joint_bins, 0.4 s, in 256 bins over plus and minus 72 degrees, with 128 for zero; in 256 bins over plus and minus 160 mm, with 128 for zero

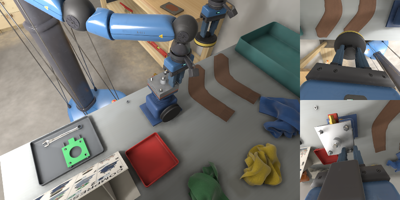R joints -18 53 43 0 -96 -137, 684 -23 1079, 0 0 -100, 43 90 0, 23. L joints 8 49 56 0 -105 135, 688 298 1107, 0 0 -100, -60 -80 0, 36. Torso joints 829. Base. Camera 827 -452 1589, -29 49 -82, 86 51 0

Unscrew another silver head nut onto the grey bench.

128 128 128 128 128 219 63 128 128 128 128 128 128 0 128 128 128 128
